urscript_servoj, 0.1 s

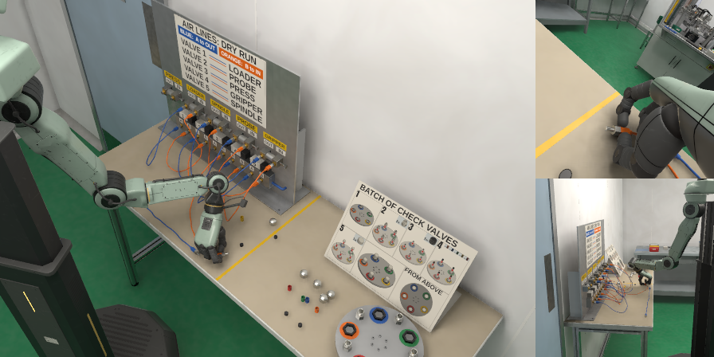R joints 61 17 71 -34 -105 130, 186 -466 5, -3 -17 -98, -98 20 0, 0, tips 22 41 128, 34 65 129, 8 52 82, -13 49 73. Torso joints 791. Base. Camera -845 -903 1464, 69 18 -70, 25 -97 0
servoj([1.0689, 0.2962, 1.2384, -0.6013, -1.8290, 2.2657])
rq_move(255)
set_thumb([0.022, 0.041, 0.128])
set_index([0.034, 0.065, 0.129])
set_middle([0.008, 0.052, 0.082])
set_ring([-0.013, 0.049, 0.073])
set_torso([0.791])
set_base([0.000, 0.000, 0.0000])

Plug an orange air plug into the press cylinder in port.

servoj([1.0620, 0.2899, 1.2844, -0.6064, -1.8654, 2.2479])
set_thumb([0.024, 0.050, 0.124])
set_index([0.026, 0.060, 0.126])
set_middle([0.008, 0.052, 0.078])
set_ring([-0.013, 0.050, 0.070])
set_base([0.000, 0.000, 0.0001])
